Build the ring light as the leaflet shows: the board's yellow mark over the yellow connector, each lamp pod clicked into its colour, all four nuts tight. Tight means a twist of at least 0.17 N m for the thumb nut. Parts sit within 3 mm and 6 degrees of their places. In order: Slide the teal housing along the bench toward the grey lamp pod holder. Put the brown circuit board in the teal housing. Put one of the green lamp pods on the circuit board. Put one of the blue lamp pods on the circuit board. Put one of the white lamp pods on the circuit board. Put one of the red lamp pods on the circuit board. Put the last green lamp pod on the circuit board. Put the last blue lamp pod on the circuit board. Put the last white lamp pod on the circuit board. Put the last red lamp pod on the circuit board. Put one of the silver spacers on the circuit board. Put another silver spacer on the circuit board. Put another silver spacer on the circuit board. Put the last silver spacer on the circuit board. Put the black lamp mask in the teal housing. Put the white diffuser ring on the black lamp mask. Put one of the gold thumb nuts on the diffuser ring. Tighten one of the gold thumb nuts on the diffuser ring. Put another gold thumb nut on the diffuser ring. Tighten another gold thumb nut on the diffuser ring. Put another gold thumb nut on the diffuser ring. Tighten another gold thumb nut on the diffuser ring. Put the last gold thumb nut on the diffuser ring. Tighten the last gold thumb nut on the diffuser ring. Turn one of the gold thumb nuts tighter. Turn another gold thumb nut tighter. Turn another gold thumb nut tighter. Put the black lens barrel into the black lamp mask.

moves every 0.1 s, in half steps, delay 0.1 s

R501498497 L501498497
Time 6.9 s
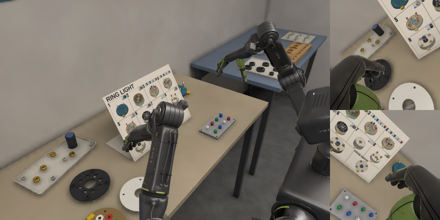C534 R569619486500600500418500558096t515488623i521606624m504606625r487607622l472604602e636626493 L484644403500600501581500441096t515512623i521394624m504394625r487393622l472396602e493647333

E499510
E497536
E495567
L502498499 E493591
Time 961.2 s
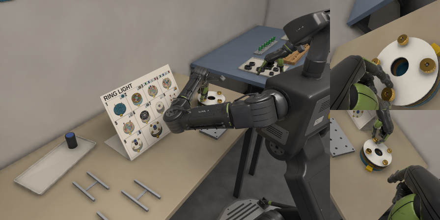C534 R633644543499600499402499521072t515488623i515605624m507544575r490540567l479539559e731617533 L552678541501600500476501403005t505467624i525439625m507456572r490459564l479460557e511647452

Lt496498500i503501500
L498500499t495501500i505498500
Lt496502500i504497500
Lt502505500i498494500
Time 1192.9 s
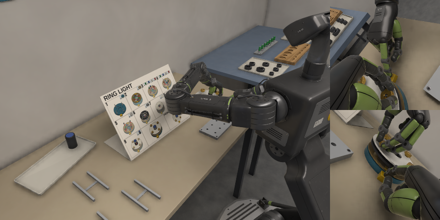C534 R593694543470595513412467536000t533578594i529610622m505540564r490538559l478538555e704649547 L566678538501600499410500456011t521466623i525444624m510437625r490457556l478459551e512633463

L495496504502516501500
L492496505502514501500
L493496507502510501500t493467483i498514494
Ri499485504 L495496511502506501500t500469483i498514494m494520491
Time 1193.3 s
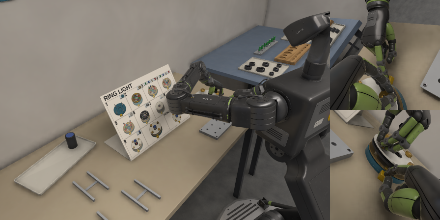C534 R593694543470595513412468536000t533578594i529611621m505540564r490538559l478538555e704649547 L566678537501600499406500467002t521460622i522449623m511438624r490457556l478458551e513634464

R502514497 L495496508502504501500t499475486
Ri499484505 L495498508502504501500m495519491
R504514498 L493498507502504501500t498477486i494516492m496519491
L491498506502506501500t498476486
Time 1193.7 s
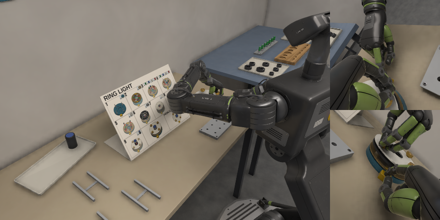C534 R593694542470595512412468536000t533578594i529611620m505540564r490538559l478538555e703649547 L566678537500600499404500471000t523452619i526448624m510442624r490457556l478459551e514634466

Ri499483505 L490496508502510501500i494517492m496519491
R501516498 L489496510502508501500
Ri499482505 L490496508i496520491
Ri498481506 L488496504502500501500
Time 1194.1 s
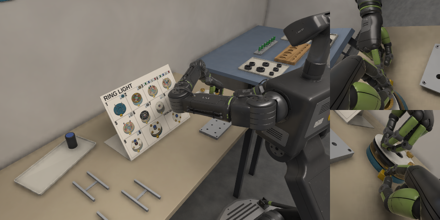C534 R593694542470595512412468535000t533578594i529612620m505540564r490538559l478538555e703649547 L567678538500600499402500478000t522449619i521445625m503446624r490457556l478459551e515634468

Lt498478486i498522490
Ri498480506 L487496501
Ri498481505 L497498498500500500500
Lm502515491
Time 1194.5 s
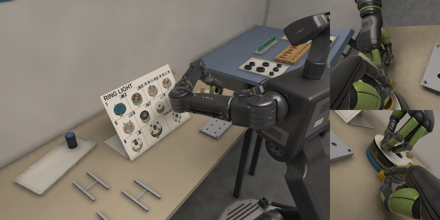C534 R593694543470594512412467535000t533578594i530612621m505540564r490538559l478538555e703649547 L567678538500600499402500479000t522448619i523445625m503448623r490457556l478458551e515634468

Ri497481505 Lt499477486i496522490
Ri497481505
Lt500477485i495523489
Ri497480505 Lt500476485m498515492
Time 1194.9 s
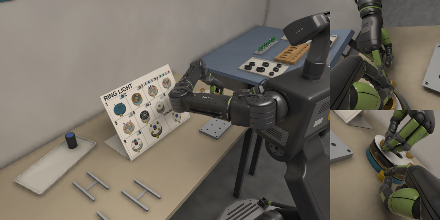C534 R593694543469594512412467535000t533578594i529611621m505540564r490538559l478538555e704649547 L567678539501600499402501479000t520448619i523446626m507449623r490457556l478459551e515634468

L493498496t500480488i495520491m498512493r500500501
Lt497499498i497505497m500499498r500501502l500501501
Lt498523504i499487500m500485501r500502505l501502506
Lt497531505i500483500m499480502r500502508l500502505
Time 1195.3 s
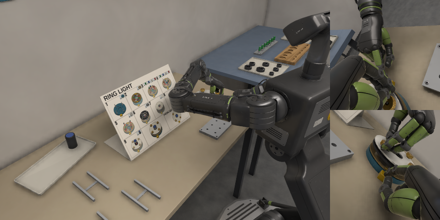C534 R593694543469594512412467535000t533578594i529611621m505540564r490538559l478538555e703649547 L567678539501600500402501479000t518447618i524446625m507448622r490458557l478459552e516634468

Lt497533507m500482503r500501507
Ri497479505 Lt497537507i500490500m500490501l500500502
Lt496538506i499495500r500500502
Lt496540505l501500502
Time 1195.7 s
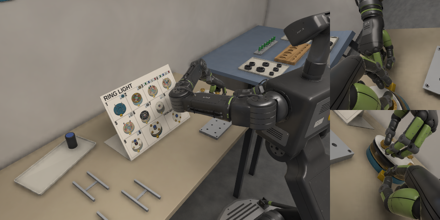C534 R593694542469594512412467535000t533578594i529611621m505540564r490538559l478538555e703649547 L568677538501600500402501479014t518458619i525429625m507428625r490460565l478461557e516634468

Lt496543504
Lt496544504l500500502
Lt496543503l500500501
R504518501 Lt499512500
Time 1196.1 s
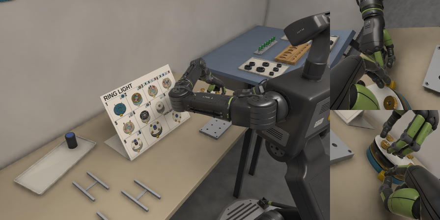C534 R592694542469594513412467535000t533578594i528610621m505540564r490538559l478538555e703649547 L566678538500600499402500479053t514495624i524427625m507427625r490460566l479461559e515633468

Ri499479504 Lt501484501
R508518498i499480504 Lt501478501
Lt501482500
R507516497 Lt501491500
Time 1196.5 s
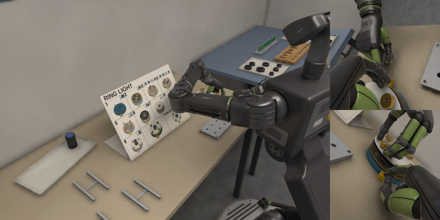C534 R592694543469594513412467535000t533578594i529609621m505540564r490538559l478538555e704649547 L566679538500600499402500479043t514485624i524427625m507427625r490460566l479461559e515634468

hold
hold
hold
L503498499500498500500t500499500
Ri498480505
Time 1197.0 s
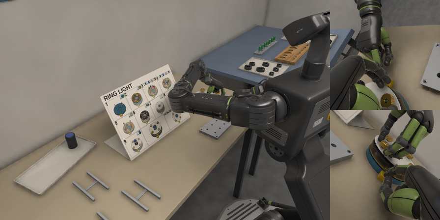C534 R592694543469594512412467535000t533578594i529609621m505540564r490538559l478538555e704649547 L566678538500600499402500479037t515480624i524427625m507427625r490460566l479461559e515634468

hold
Lt500498500
Ri498480505
hold
L494496501500496500500
L487496501500492500500t500497499
Ri498481505 L486496503502488501500
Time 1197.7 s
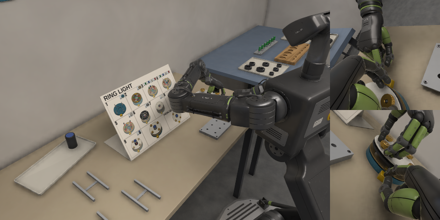C534 R593694543469594512412467535000t533578594i529610621m505540564r490538559l478538555e704649547 L566678538500600499403500477037t515479625i524427625m507427625r490460566l479461559e515634468

R507516497 L489498502502484501500t500501500
L493498503500476500500
Ri497480505 L494500501500472500500
L497500498501468498500
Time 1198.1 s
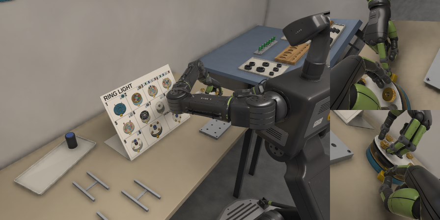C534 R593694543469594512412467535000t533578594i529610621m505540564r490538559l478538555e704649547 L564678539500600500407500464036t515478624i524427625m507427625r490460566l479461559e513634465

L499498497501466498500
L501498498500466500500e488488482
L500498500500466500500
L500498500500466500500
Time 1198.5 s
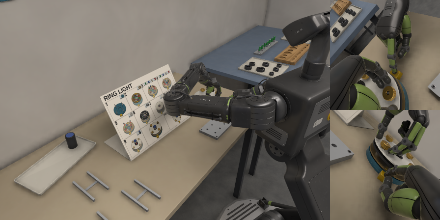C534 R593694542469594512412467535000t533578594i528610622m505540564r490538559l478538555e704649547 L563678539501600500419500442037t515479624i524427625m507427625r490460566l479461559e510633460

L500498500500466500500
L500498500500466500500
L498498499500466500500
Ri498481504 L499498497500464500500
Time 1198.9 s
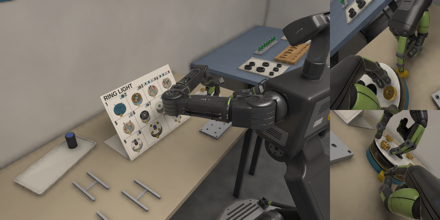C534 R593694542469594512412467535000t533578594i528610622m505540564r490538559l478538555e704649547 L563678540501600500436500423037t515479624i524427625m507427625r490460566l479461559e508631458

L501498498500464500500e496488495
L503498499502466501500
L501496498502466501500
Ri499481505 L501498498500466500500
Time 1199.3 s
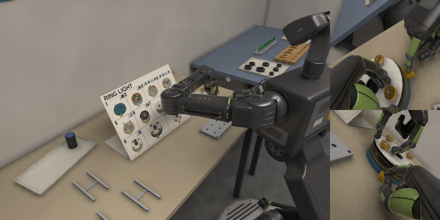C534 R592694542470594512412467535000t533578594i528609621m505540564r490538559l478538555e704649547 L563678540500600501459501409037t515479624i524427625m507427625r490460566l479461559e508629457

L500498500500464500500
L500498500500466500500
L501498498500468500500
Ri498481505 L501500498500472500500
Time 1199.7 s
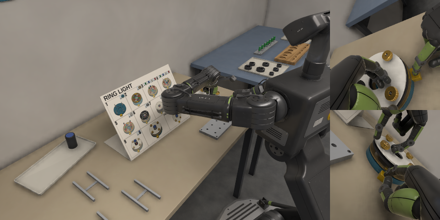C534 R593694543469594512412467535000t533578594i529610621m505540564r490538559l478538555e704649547 L563678540500600501484501401037t515479624i524427625m507427625r490460566l479461559e508629458

L501500498500476500500e505496510
L501500498500484500500
L499498497500490500500
hold
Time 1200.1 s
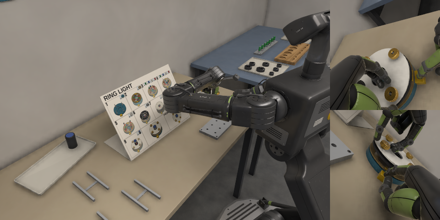C534 R593694543469594512412467535000t533578594i529610621m505540564r490538559l478538555e704649547 L563678541500600501502501400037t515479624i524427625m507427625r490460566l479461559e509629460

Ri498481504
hold
hold
L503498499
L506500499
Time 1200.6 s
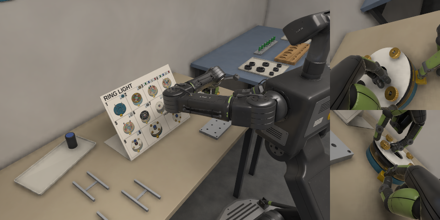C534 R592694543469594512412467535000t533578594i529609621m505540564r490538559l478538555e704649547 L563678540501600501504501400037t515479624i524427625m507427625r490460566l479461559e509629460

L508500498
Ri498482505 L508500498
hold
hold
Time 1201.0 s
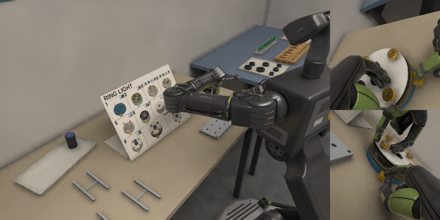C534 R593694542470594512412467535000t533578594i529610621m505540564r490538559l478538555e704649547 L564678540500600501504501400037t515479624i524427625m507427625r490460566l479461559e510629461

hold
L501498496
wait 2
L499498497
hold
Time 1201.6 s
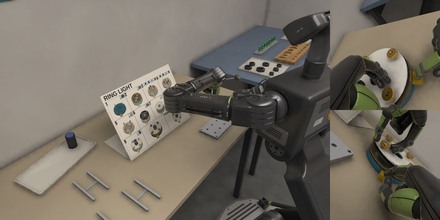C534 R593694542469594512412467535000t533578594i529610621m505540564r490538559l478538555e704649547 L564678540500600501504501400037t515479624i524427625m507427625r490460566l479461559e510630461

hold
Lt500495500i500505500m500504500
hold
Lt500495500i500505500m500504500
Lt500496500i500505500m500504500
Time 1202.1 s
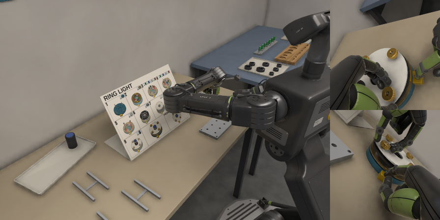C534 R593694542469594512412467535000t533578594i529610621m505540564r490538559l478538555e704649547 L564678540500600501504501400030t515476624i524431625m507430625r490460566l479461559e510630460

Lt500496500i500505500m500504500
Lt500496500i500505500m500504500
Ri498481505 Lt500496500i499500500m500504500
Lt500496500i500499500m500505500
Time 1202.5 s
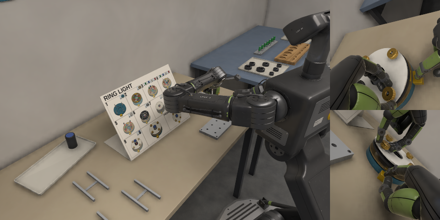C534 R593694542469594512412467535000t533578594i529610621m505540564r490538559l478538555e704649547 L564678540500600501504501400020t515470625i524436626m507435625r490460566l479461559e510630460

Lt500493498i499505499m499503499
Lt502479493i498514496m499509496r500500497l500500498
Lt502477491i498515495m499511494l501500497
Lt503475490i498515495m500512494r500500497
Ri498481504 Lt504474489i498515494m500513494r500500497l501499498
Ll501500498
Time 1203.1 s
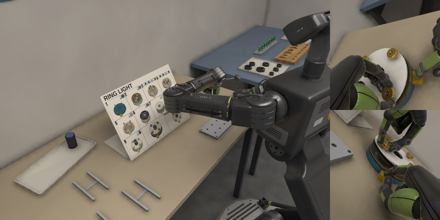C534 R593694542469594512412467535000t533578594i529610621m505540564r490538559l478538555e704649547 L564678540500600501504501400016t515468624i524437625m506437625r490460563l479461557e510630460

Li497515495r500500497l500500498
Lr500500497l500500498
hold
Lr500499497l500499498
Ri498481505 L501498498500506500500
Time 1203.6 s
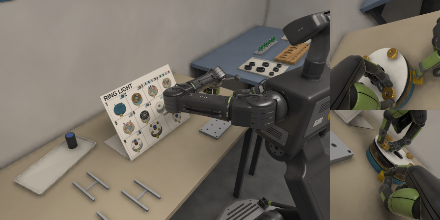C534 R593694542469594512412467535000t533578594i529610621m505540564r490538559l478538555e704649547 L564678540501600501504501400016t515468624i524437625m507437625r490460559l479460554e510630460

L501498498500512500500
L501496498500516500500r500499499l500499499
L501496498500516500500
L501498498500516500500
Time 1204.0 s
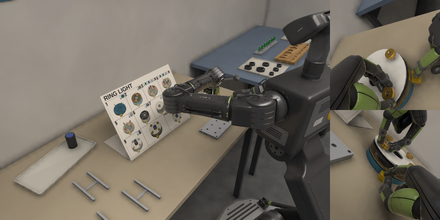C534 R593694542469594512412467535000t533578594i529610621m505540564r490538559l478538555e704649547 L564678540500600501496501400016t516467624i524437626m507437625r490459557l478459552e509629459

Ri498482505 L503498499500516500500t502471487i498518493m499514494r500499499
L503496499500516500500t501472487m499513494l500500499
L501496498500516500500t501471487m499513494r499499499
L501498498500516500500t502467485i496519493m499515493
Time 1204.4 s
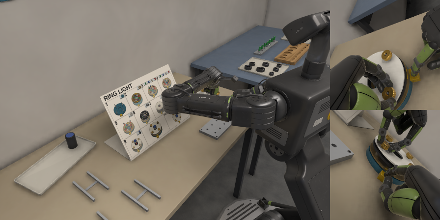C534 R593694542469594512412467535000t533578594i528610622m505540564r490538559l478538555e704649547 L564678540500600501485501401015t517467624i525437625m506437624r490458556l478458551e508629458

L501498498500516500500t502464482i495521492m499517492
L501496498500516500500r500499500
Ri499482504 L501496498500516500500i496521491
L500498500500516500500i497522491
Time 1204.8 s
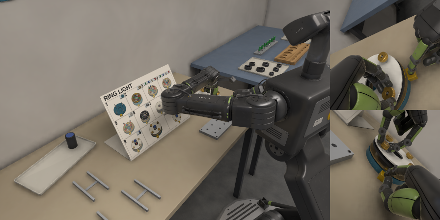C534 R593694542469594512412467535000t533578594i529610621m505540564r490538559l478538555e704649547 L564678540500600500473501404015t517467624i523437626m505438624r490457556l478458551e508629457

L500498500500516500500
L501498498500516500500
L501498498500516500500t499464482
L501496498500516500500
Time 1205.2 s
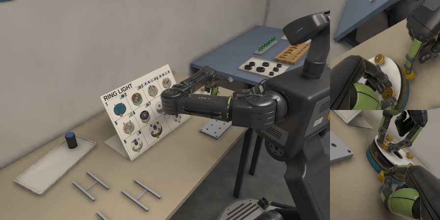C534 R593694543469594512412467535000t533578594i529610621m505540564r490538559l478538555e704649547 L564678540501600501461501408014t519467624i522436626m505439624r490457556l478459551e508629457

Ri498482505 L501496498500516500500t498465482
L501496498500516500500
L501496498500516500500
L501496498500516500500t497465482m501515492e501494503
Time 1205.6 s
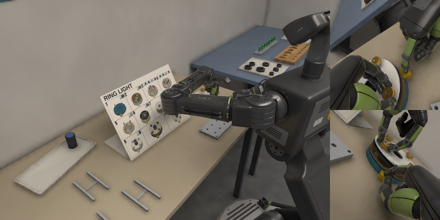C534 R593694543469594512412467535000t533578594i529610621m505540564r490538559l478538555e704649547 L564678540501600500451501413014t519467624i522436626m504439624r490457556l478459551e508629457

L503496499500516500500
L503496499500512500500t496465482
L502496497500508500500
L502496497500506500500
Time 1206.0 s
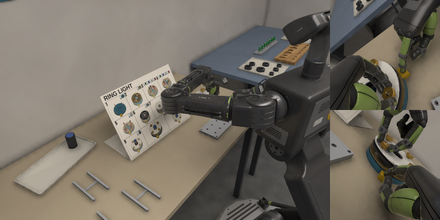C534 R593694542469594512412467535000t533578594i529610621m505540564r490538559l478538555e704648547 L564678540501600500442501419015t518467624i522437626m505439624r490457556l478459551e508629457

R507514497 L503496499500506500500t496465482
L503496499500506500500
L501496498500506500500
R507516497 L501496498500506500500
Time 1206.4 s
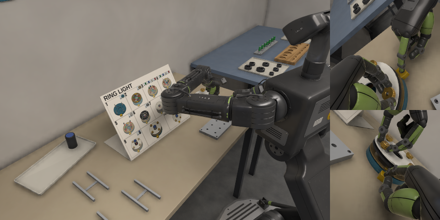C534 R593694542470594512412467535000t533578594i529610621m505540564r490538559l478538555e704648547 L564678539501600500439501421015t517467624i522437626m506439624r490457556l478459551e508629457

L501496498500506500500t495465482
Ri498482504 L501496498502506501500
L501496498502506501500
L501496498500508500500
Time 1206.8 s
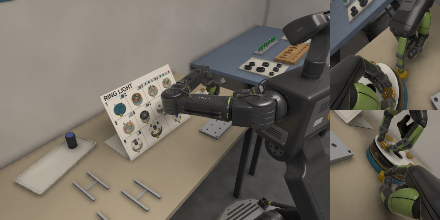C534 R593694542470594512412467535000t533578594i529610621m505540564r490538559l478538555e704649547 L564678539501600500436501423015t516467624i522437626m506438624r490457556l478459551e508629457

L501496498500508500500
L501496498500506500500
L501496498500506500500t495465482
L501496498500506500500
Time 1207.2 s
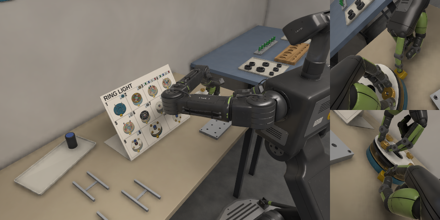C534 R593694542470594512412467535000t533578594i529610621m505540564r490538559l478538555e704649547 L564678539501600500433501426015t516467624i522437626m506438625r490457556l478459551e508630458

Ri499482505 L501496498500506500500
L503496499500508500500
L503496499500508500500
L501496498500506500500
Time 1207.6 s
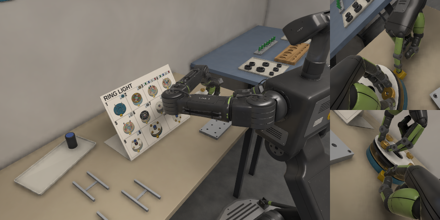C534 R593694542470594512412467535000t533578594i529610621m505540564r490538559l478538555e704649547 L564678539501600500430501429015t516467624i522437626m506438625r490457556l478459551e509630458

L501498498500506500500t494465482
L501498498500506500500
L501498498500506500500
L503498499499508502500
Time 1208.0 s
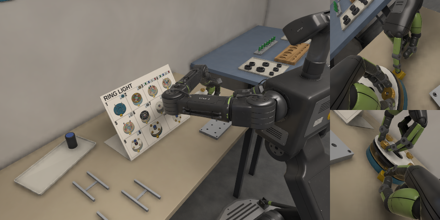C534 R593694542470594512412467535000t533578594i529610621m505540564r490538559l478538555e704649547 L564678539501600500427501431015t515467623i522437625m506438625r490457556l478459551e509630458

R506514499 L503498499499508502500
L501498498500498500500
hold
hold
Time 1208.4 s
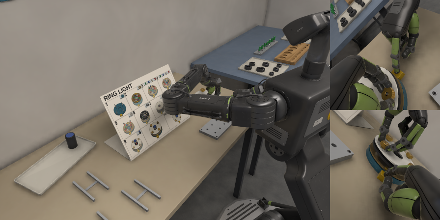C534 R593694542470594512412467535000t533578594i529610621m505540564r490538559l478538555e704648547 L564678539501600500426501432015t514467623i522437625m506438624r490457556l478459551e509630459

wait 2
Ri498482504 Lt498473489i499516494m500513494
Lt498490497i500506498m500504498
Lt500501500i500499500m500499500
L501498498500502500500t500503500i499497500m500497500
Lt499504500i499495500m500495500
Lt499511500i500490500m500489500r500502503l501501504
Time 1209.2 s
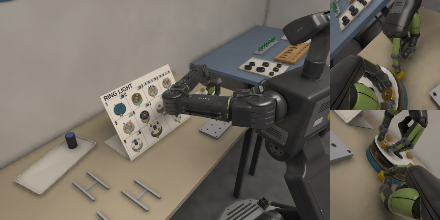C534 R593694543470594512412467535000t533578594i529609621m505540564r490538559l478538555e704648547 L564678539501600500427501432020t515470624i522435626m505436625r490457556l478459551e509630459

Lt500509500i501493500m501490500r500501503l500501503
Lm501496501r500502506l501502506
Lt501501501i501500500r500501503l500501503
Lr500500502
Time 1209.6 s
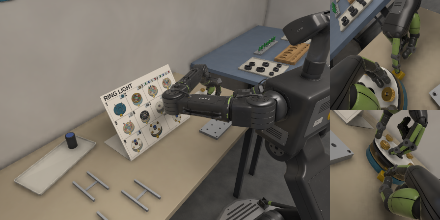C534 R593694543470595512412467535000t533578594i529610621m505540564r490538559l478538555e704648547 L564678539501600500426501432038t514479624i523427626m506425625r490458560l478460554e509630459

Ri497483505 Lt501499500m500501500r500500502l500500502
hold
Lr500500502
Lr500500502l501500502
Lr500500502
hold
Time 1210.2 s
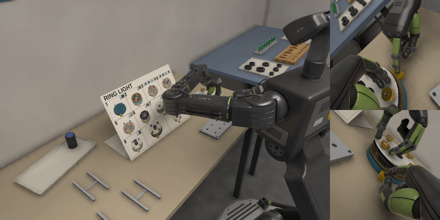C534 R593694542470594512412467535000t533578594i528610621m505540564r490538559l478538555e704648547 L564678539501600500426501432037t515479624i523427626m506427626r490459565l479461559e509630459

R506506499i499482504 L500492500r500501501
R506496499 L500482500
R506484499 L501468498
R507474497 L502458494
R509466497i499494502 L500456486500498500500
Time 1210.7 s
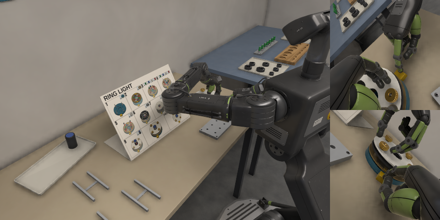C534 R593692542472595512412469536000t533578594i528600624m505540564r490538559l478538555e703647548 L564675539501600500426501432037t515479624i523427626m506427626r490460566l479461560e509629459

R512462496501498496500i500508499 L495456478500494500500
R524456496498496492500i501514497 L487458461500486500500
R538450501497494491500i501514496 L481458445500478500500
R549440501496494488500 L477466437500474500500
